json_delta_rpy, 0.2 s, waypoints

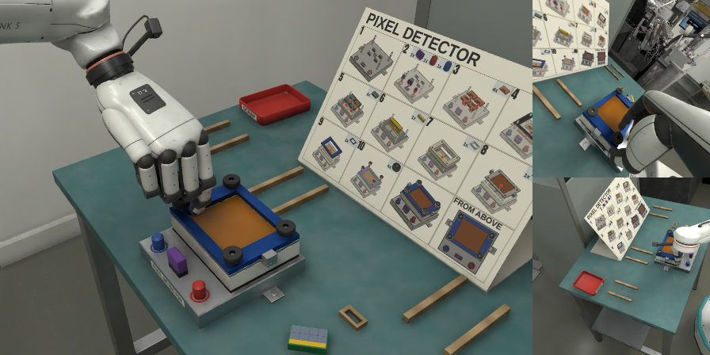R 490 12 96, 1 -1 -100, 1 -100 1, 26, tips 22 34 177, 22 100 178, 9 62 105, -14 57 94, -30 55 85. Base. Camera 68 -517 611, 61 52 -59, 64 -77 -2

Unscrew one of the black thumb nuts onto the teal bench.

{"arm": {"position": {"x": 0.1, "y": 0.4, "z": 0.2}, "rotation": {"roll": 0.0, "pitch": 0.0, "yaw": 1.5}, "grip": 0.29, "thumb": {"thumb_x": 0.0, "thumb_y": -11.0, "thumb_z": 0.0}, "index": {"index_x": 0.0, "index_y": 10.0, "index_z": 0.0}, "middle": {"middle_x": -0.1, "middle_y": 0.2, "middle_z": 0.4}, "ring": {"ring_x": -0.1, "ring_y": 0.0, "ring_z": 0.1}, "little": {"little_x": 0.2, "little_y": 0.0, "little_z": 0.0}}, "base": {"forward": 0.2, "left": 0.0, "turn_left": 0.0}}
